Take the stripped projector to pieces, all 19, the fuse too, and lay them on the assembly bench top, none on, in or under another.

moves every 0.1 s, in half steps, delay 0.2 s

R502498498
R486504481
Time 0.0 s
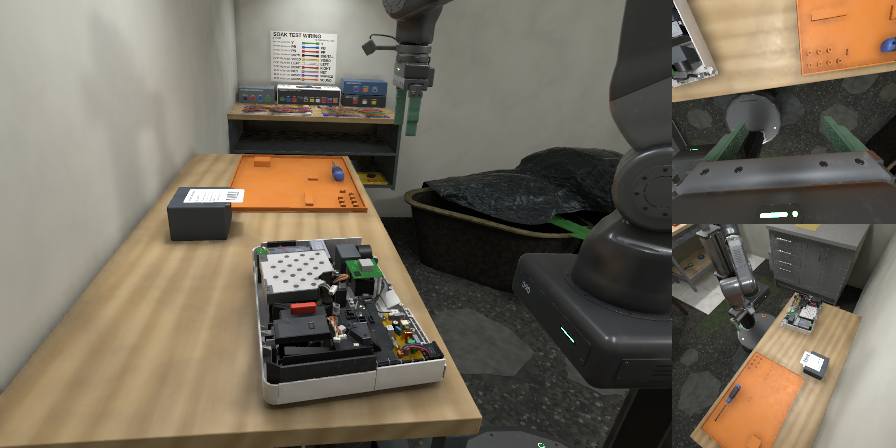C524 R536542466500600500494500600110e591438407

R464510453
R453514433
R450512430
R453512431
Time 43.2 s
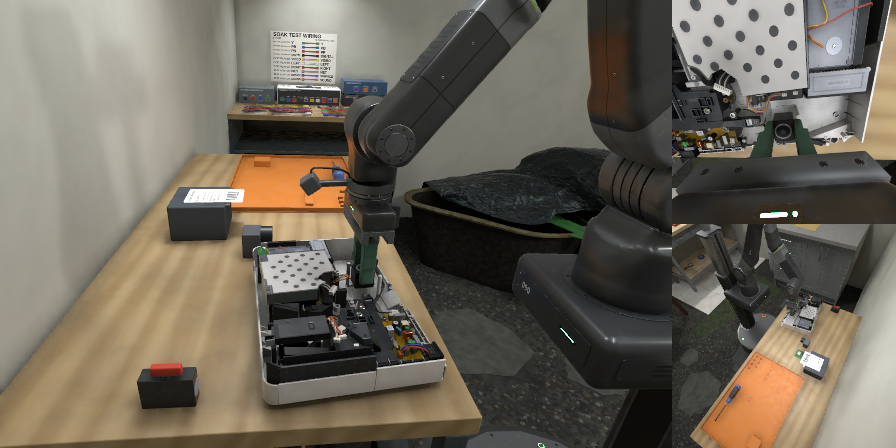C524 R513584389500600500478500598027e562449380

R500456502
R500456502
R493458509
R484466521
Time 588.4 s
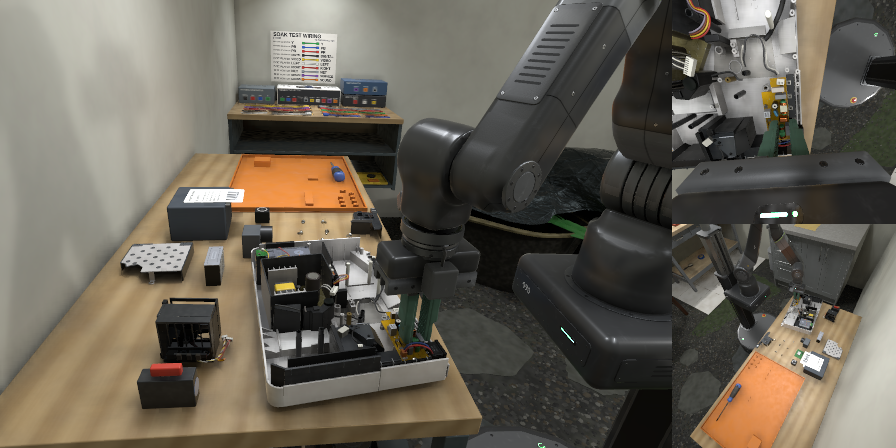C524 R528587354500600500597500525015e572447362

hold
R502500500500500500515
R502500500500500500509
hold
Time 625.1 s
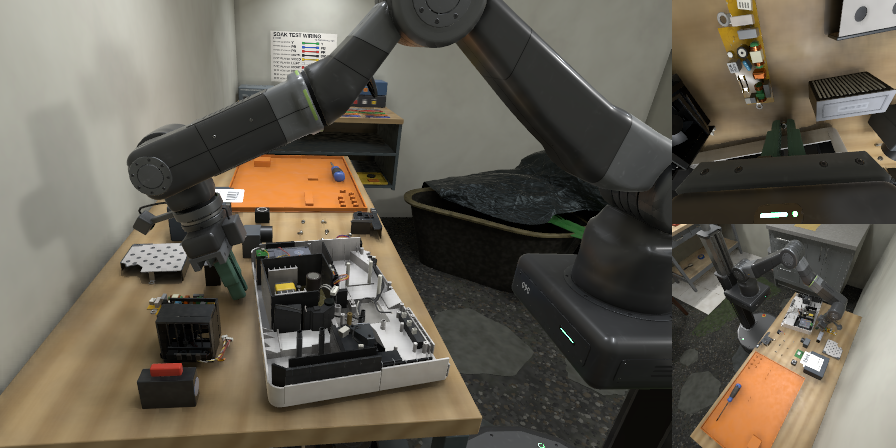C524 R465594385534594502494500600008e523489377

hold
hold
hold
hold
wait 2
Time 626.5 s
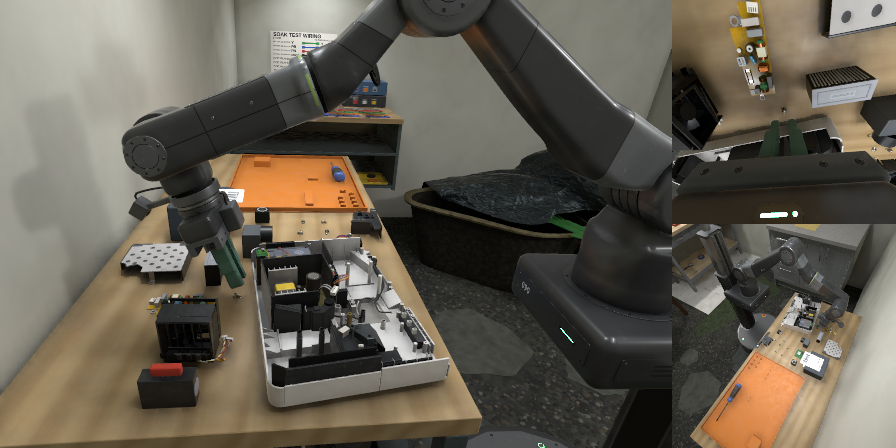C524 R465586384534594502494500600012e526485377

R530440444497492516500
R540472427497490518508
R548492422497490518500
R552496424497490518505
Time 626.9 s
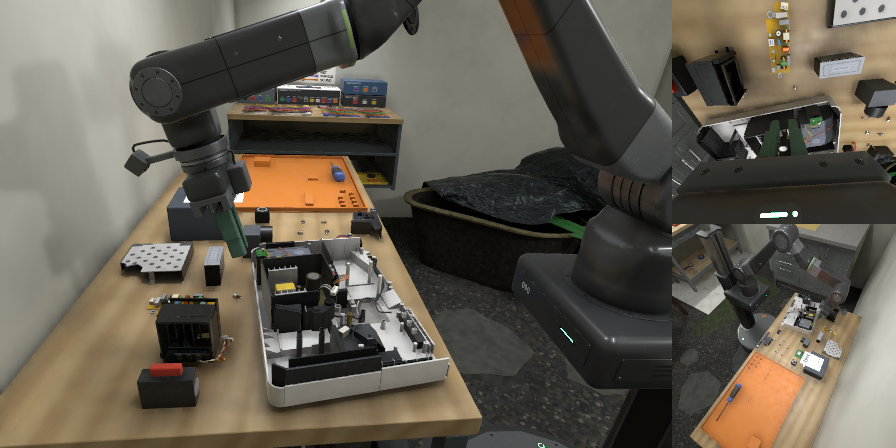C524 R469571377525597502489501599015e536471374

R554500424497492518500
R558500423495492518500
R558498423495490516500
R556496423497490516500
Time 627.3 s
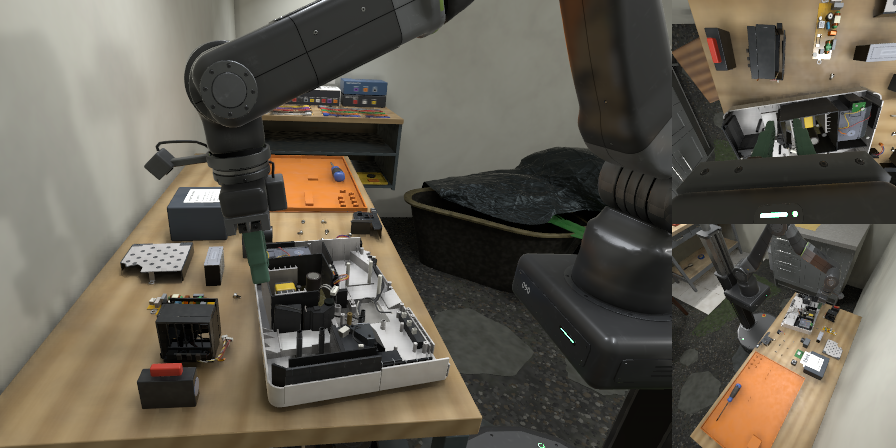C524 R479570360511599502481500598025e549460367

R554496426
R551500434498498504500
R534514453
R520526470
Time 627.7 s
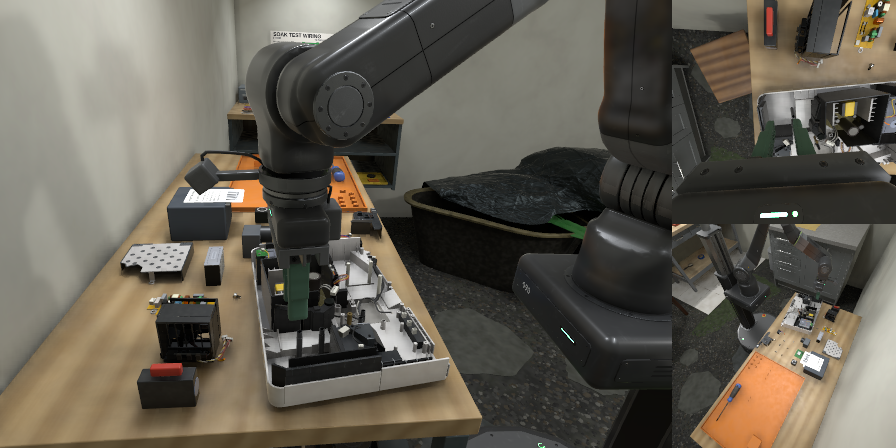C524 R490570345501600500475500597025e562453360

R509530487
R504526498
R502514502
hold
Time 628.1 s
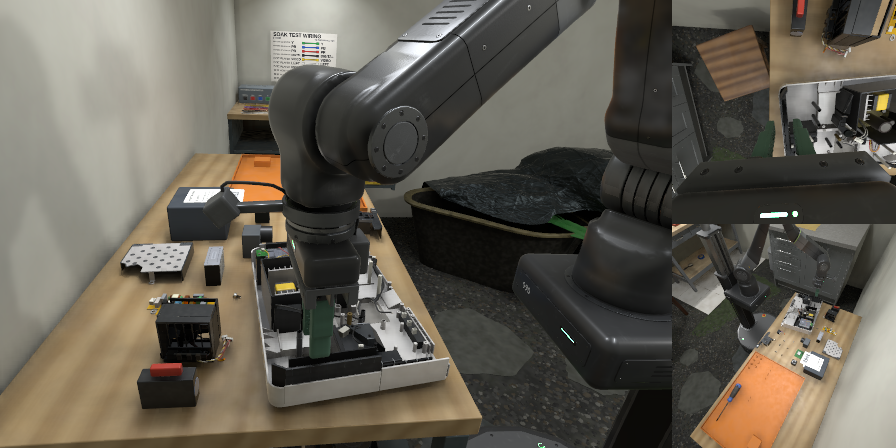C524 R497575335500600500475500597025e563454356

R502498502
hold
hold
hold
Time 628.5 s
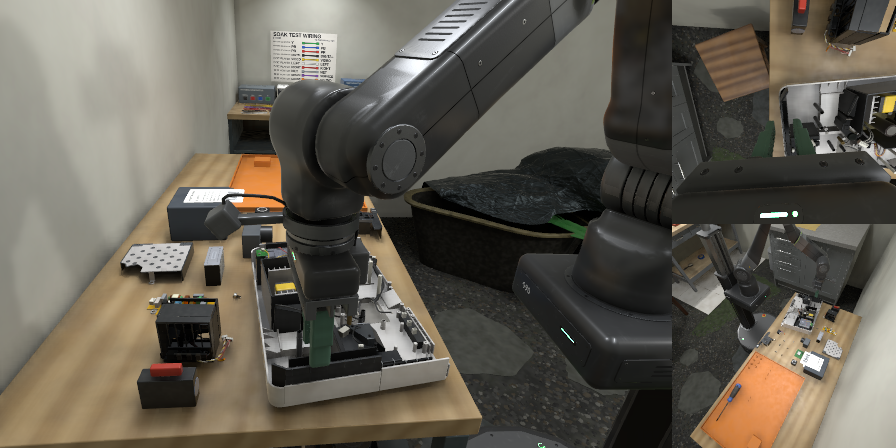C524 R497577335500600500475500597025e562455355

hold
R502498504
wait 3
R502504502
R502510502
R502514502
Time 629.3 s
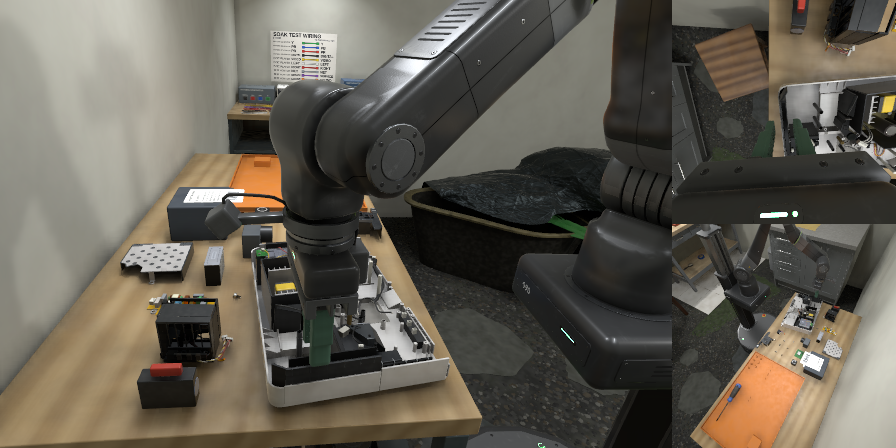C524 R497577335500600500475500597025e562454355

R502512502
R502506502
hold
hold
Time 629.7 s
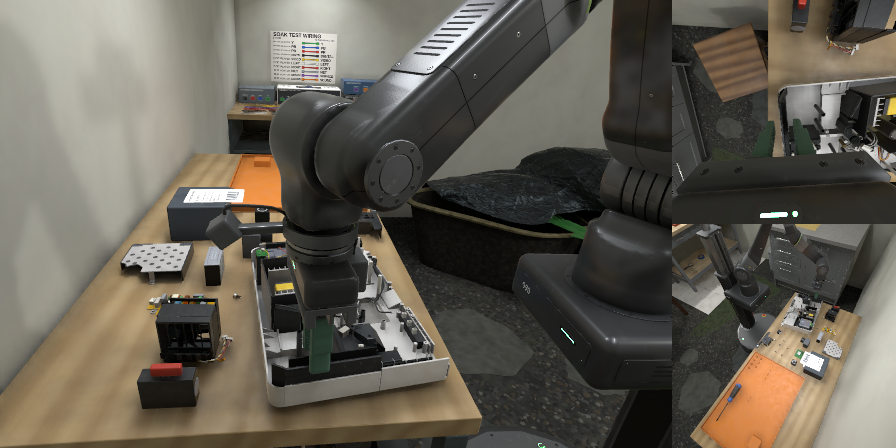C524 R497579335500600500475500597025e560456355

R502504502
R502512502
R502516502
R502514502
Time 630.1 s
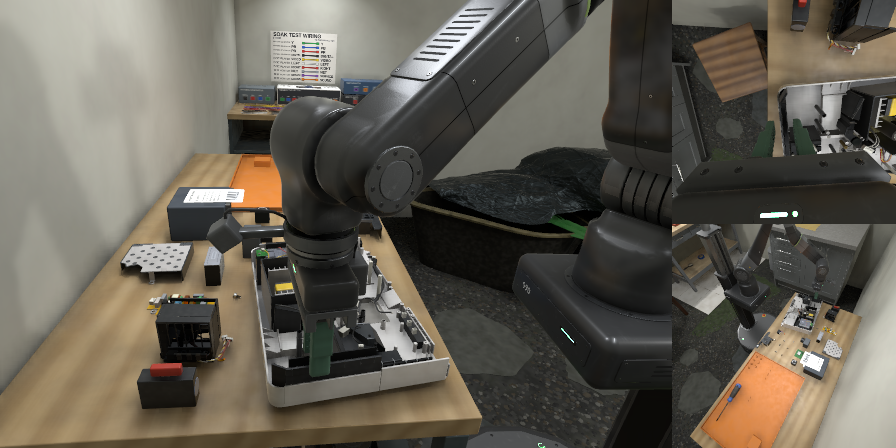C524 R497581335500600500475500597025e560456354

hold
hold
hold
R500498502500500500495
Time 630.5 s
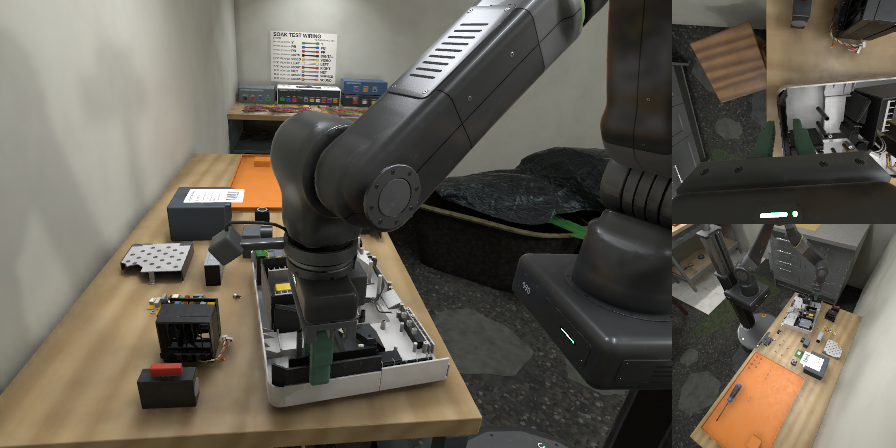C524 R497583335500600500475500597025e559457354

hold
R502500502
hold
R502498502500500500495
hold
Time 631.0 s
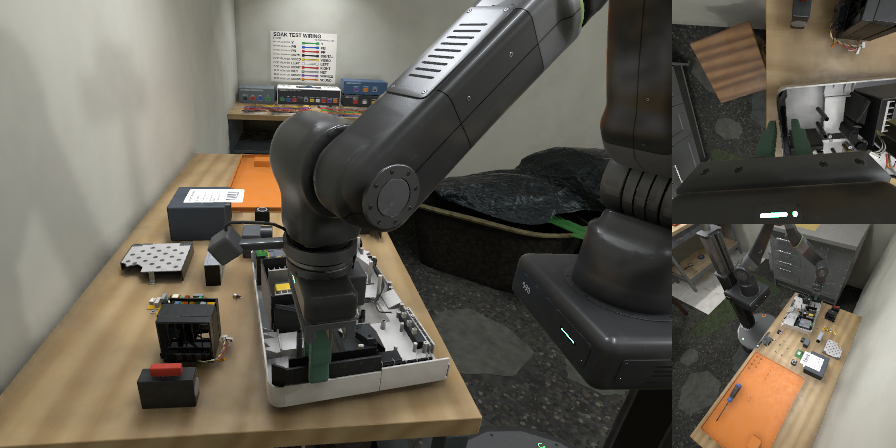C524 R497583335500600500475500597020e558457353

R502498502500500500495
hold
R502498502500500500497
hold
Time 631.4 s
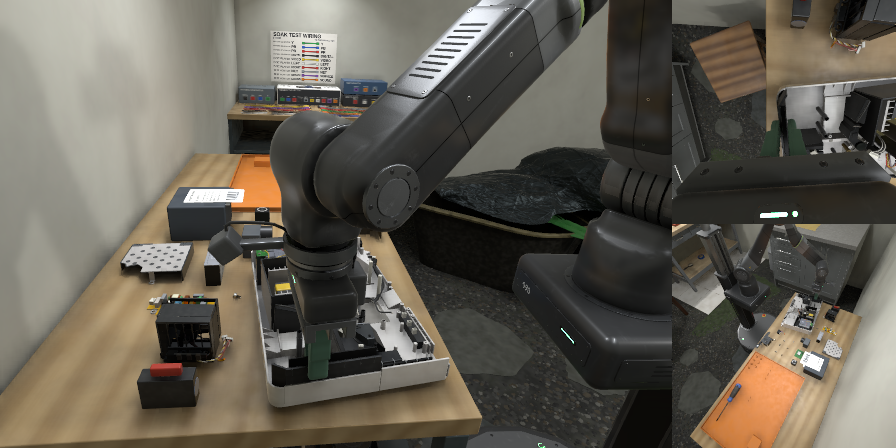C524 R497583335500600500475500597011e558457353

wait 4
R502494502
R502492502
hold
hold
hold
R502496502
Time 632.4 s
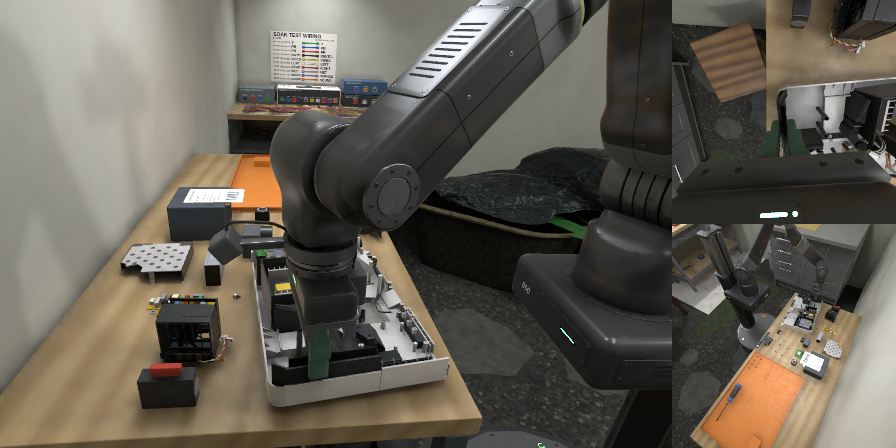C524 R497583336500600500475500597010e559457354

R502500502500500500516
hold
hold
hold
hold
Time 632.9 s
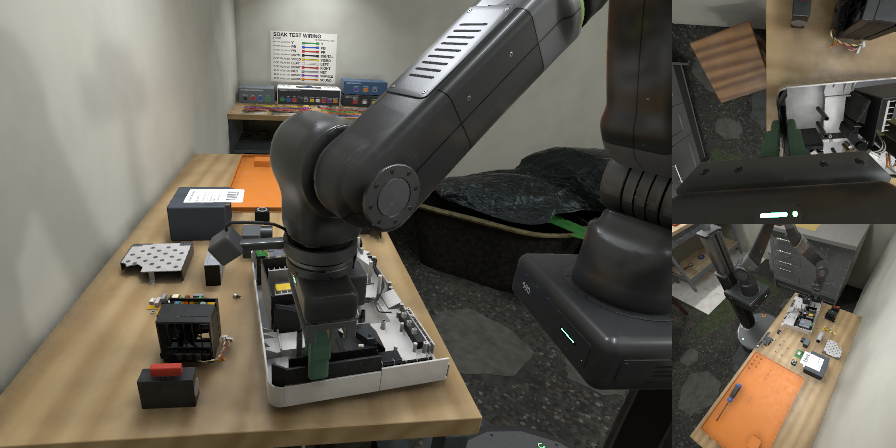C524 R497583335500600500475500597016e559457353

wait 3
R502482502
R502464502500502500505
R502458504500508500500
R504462506500516500506
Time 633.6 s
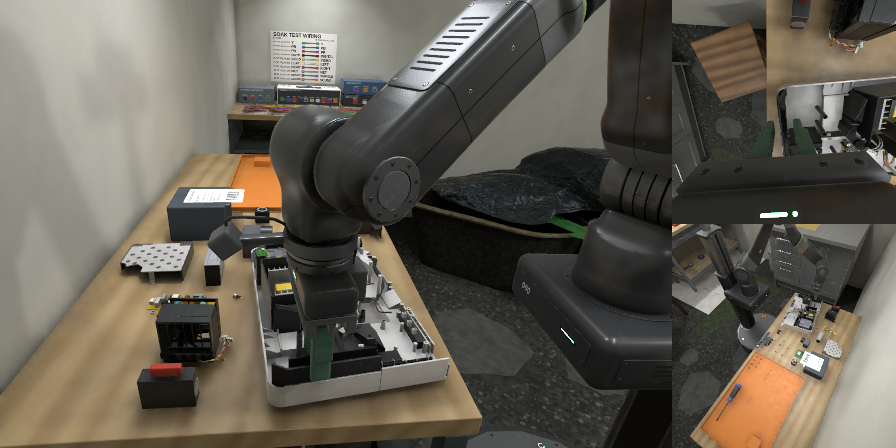C524 R497581336500600500475500597026e559457354

R507476508500524500500
R509488507500532500505
R511496507500534500500
R511496509500534500505
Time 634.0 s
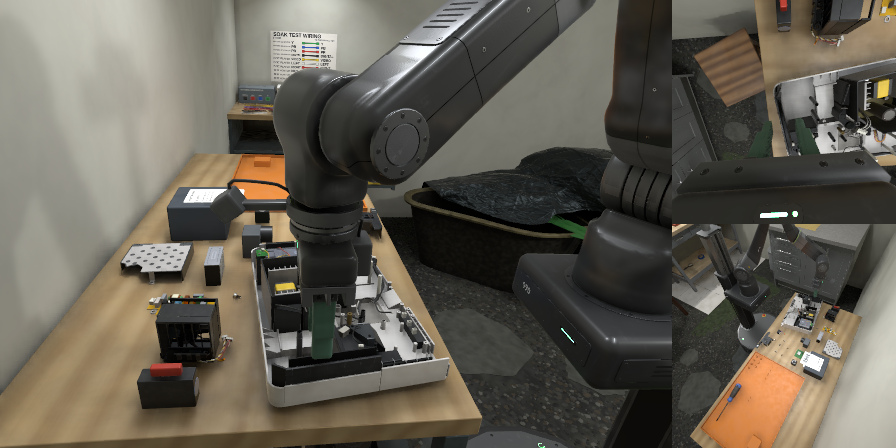C524 R498575336500600500486500599032e563453356

R511496509500534500500
R509498509500536500504
R511498511500536500500
R511498511500534500505
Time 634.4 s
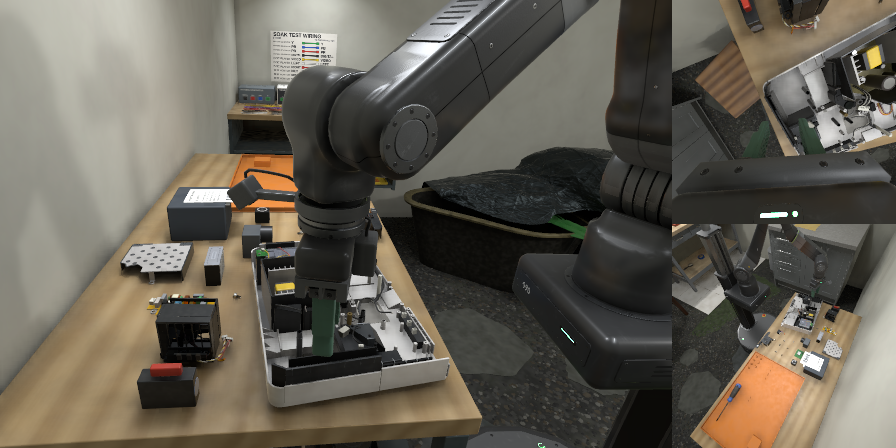C524 R500574338500600500516500599046e564452357

R511500511500534500500
R511500513500534500504
R511500513500534500500
R511498511500534500504
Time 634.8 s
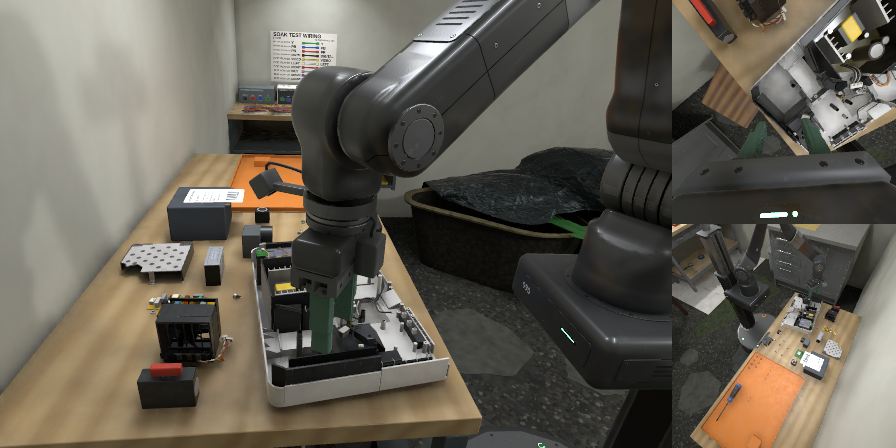C524 R502574340500600500542500591055e565451359

R511498511500534502500
R513498511500536502505
R513498511500536500500
R511496509500534500504
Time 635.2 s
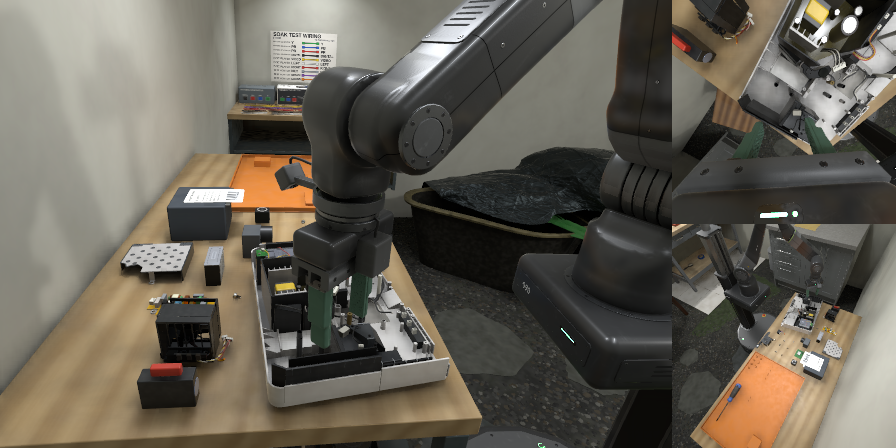C524 R504574343500600500564500577064e567450360

R511496509500534500500
R511498511500534500504
R511500511500534500500
R511498509498534500500
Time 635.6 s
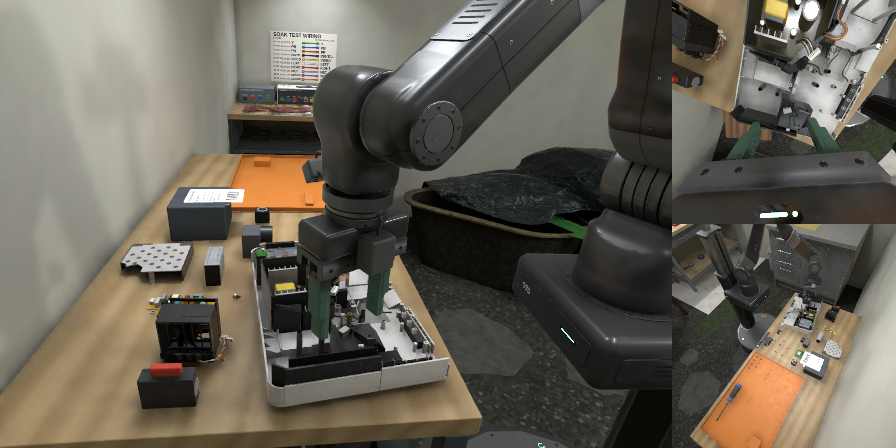C524 R506574345500600500582500557072e568449361

R511498509498534500500
R511500511500534500500
R511508509502524500500
R511512507500512500500
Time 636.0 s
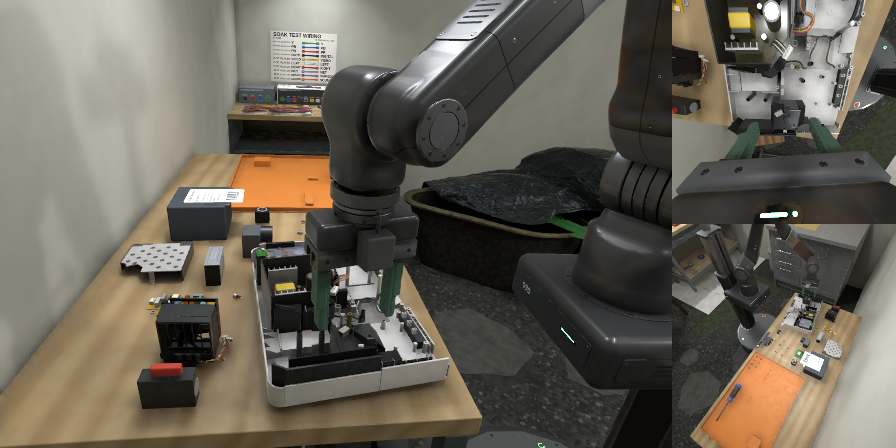C524 R508574347500600499594500534072e569448362

R508510503
hold
R502498502500500500500
hold
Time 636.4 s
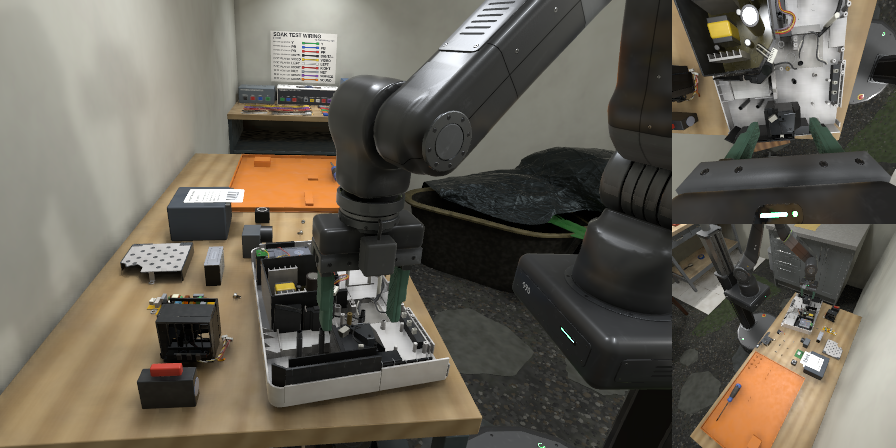C524 R509576348500600500597500525072e569448362

R500500500
R500508500
R502514502
R502516502
R502516500
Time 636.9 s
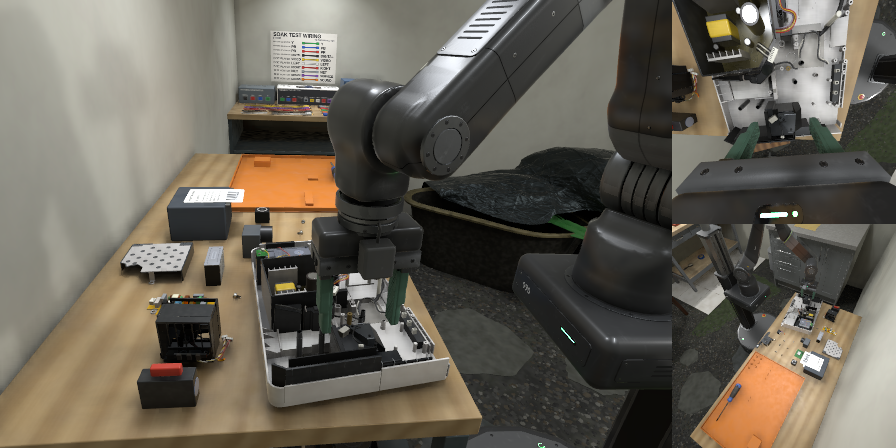C524 R509577348500600500597500525072e568448362

R502516500
R502514500
hold
hold
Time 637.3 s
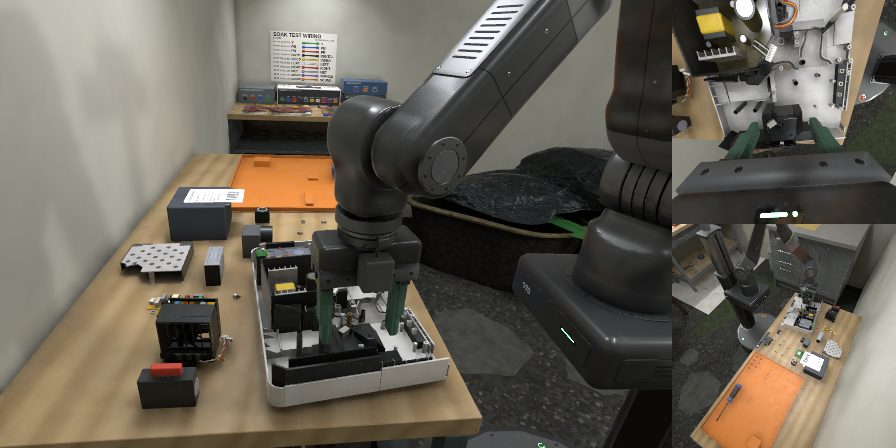C524 R509581348500600500597500525072e566450361

R502498502
hold
R502500502
R500506502
R500512502
R500516500
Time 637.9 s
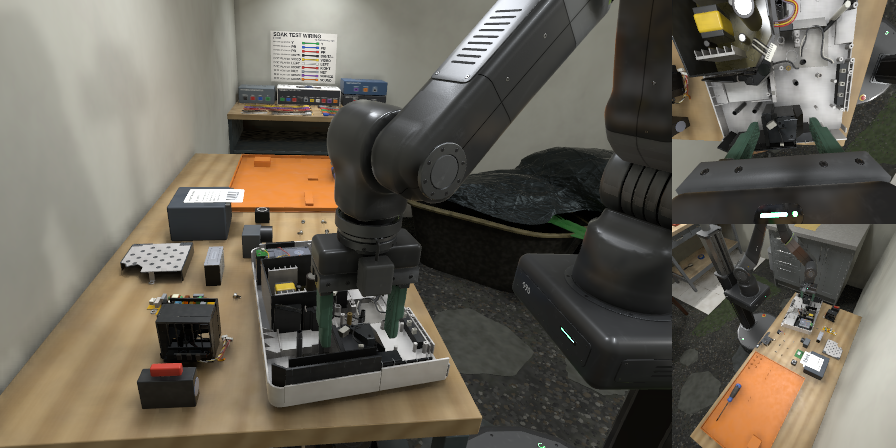C524 R509582348500600500597500525072e565451360

R502514500
R502508500
hold
hold
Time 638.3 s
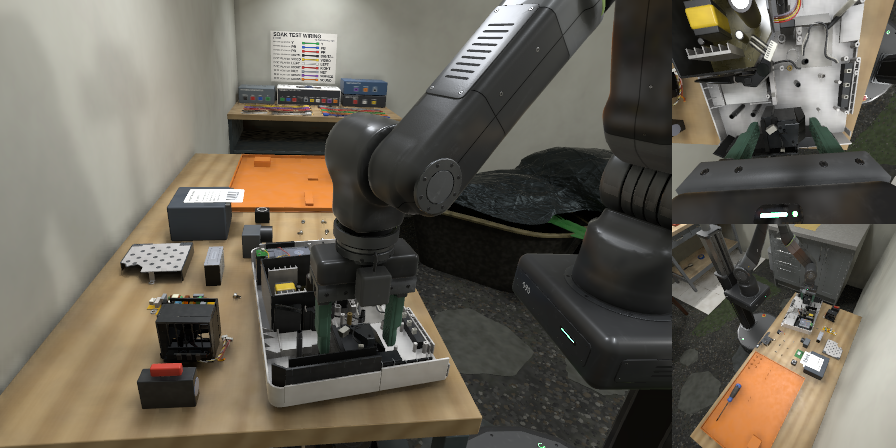C524 R509585348500600500597500525072e563452359

hold
R502498502500500500495
hold
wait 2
R502498502500500500495
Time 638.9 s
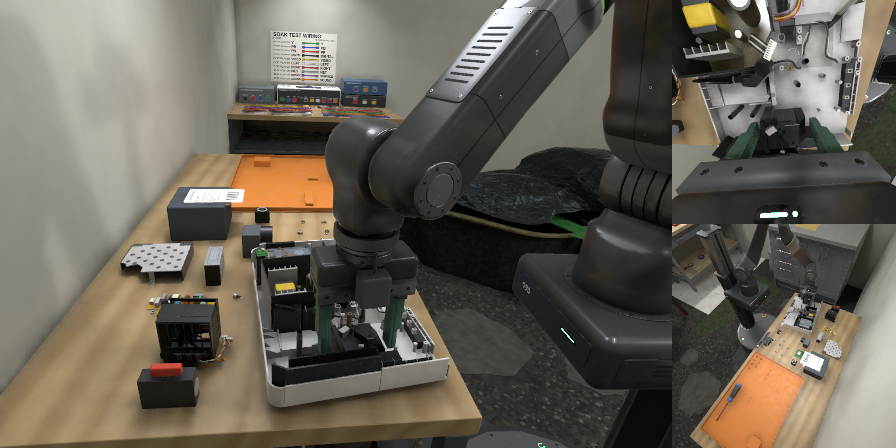C524 R509586347500600500597500525067e563452359

hold
R502498502500500500495
hold
R502500500500500502495
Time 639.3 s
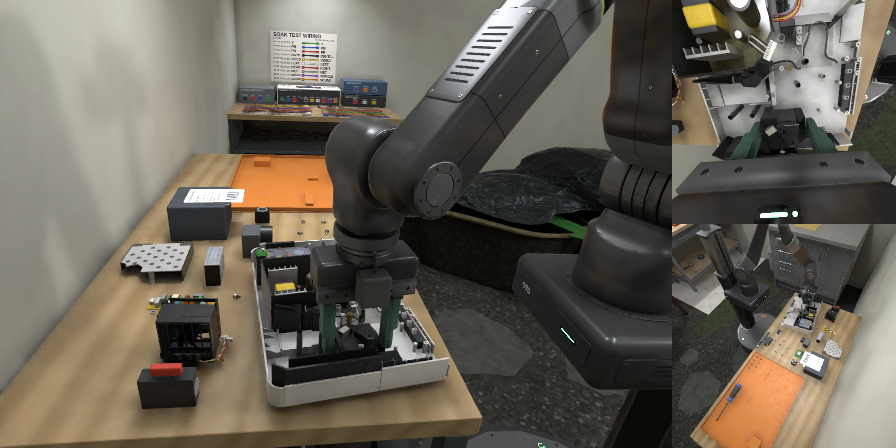C524 R509586348501600500597499525058e563452359

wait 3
R500496500
R500494500
R502492500
R502490500
hold
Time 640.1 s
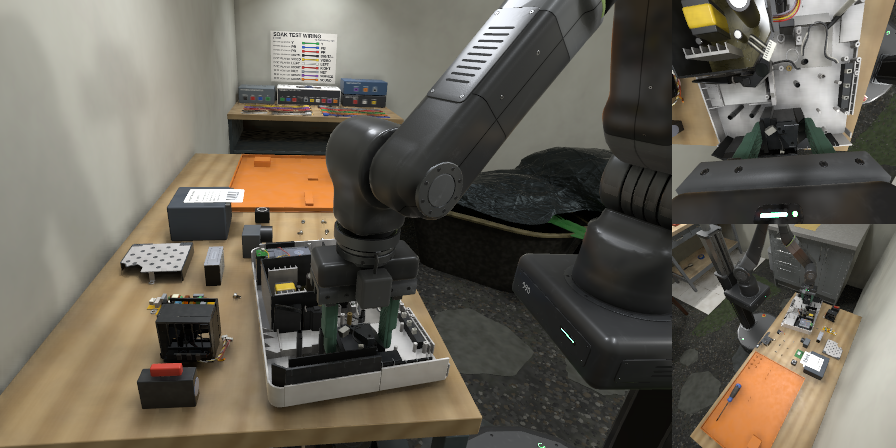C524 R509586348500600500597500525058e563452359

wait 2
R500494500
R500496500
R500496500
R500496500498500500515
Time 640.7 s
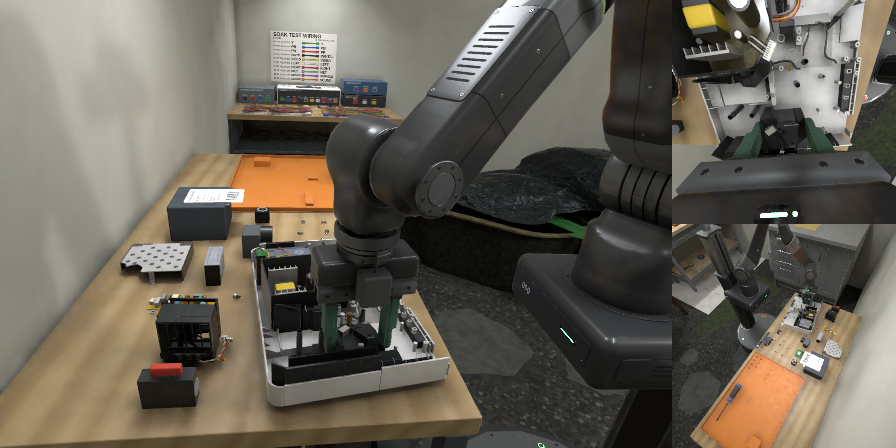C524 R509585348500600500597500525058e563452359

R500498500498500500514
hold
hold
R500498502500500500500
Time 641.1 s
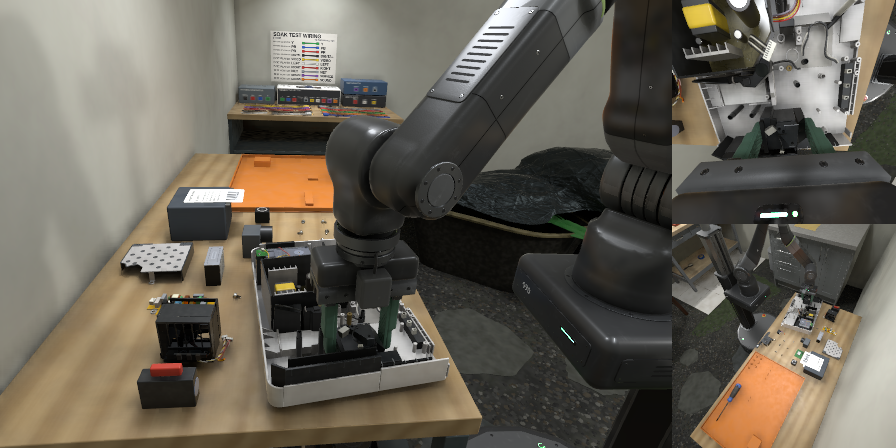C524 R509586348500600500597500525058e563452359

R502498502
hold
hold
hold
R502482502
